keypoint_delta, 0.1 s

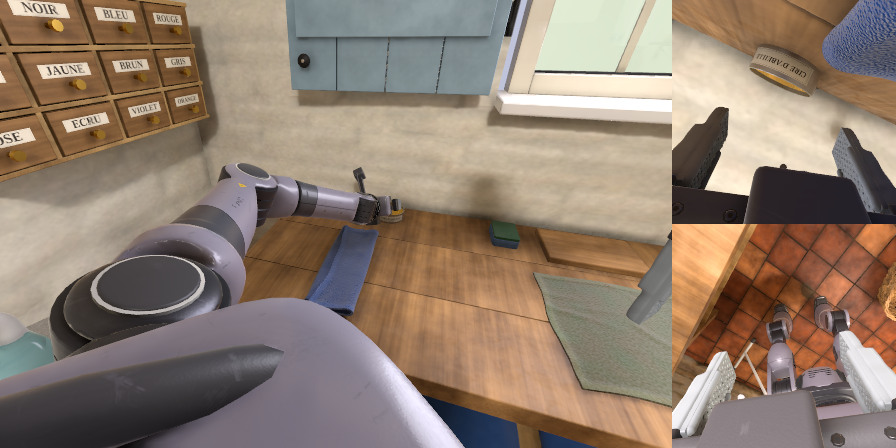R 271 178 125, 0 100 0, 45 0 -89, 94. L 128 408 777, 36 41 84, -93 25 28, 94. Camera 490, 0 52 86, 100 0 0

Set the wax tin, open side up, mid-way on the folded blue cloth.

R500500500 L514516499496459518497515497
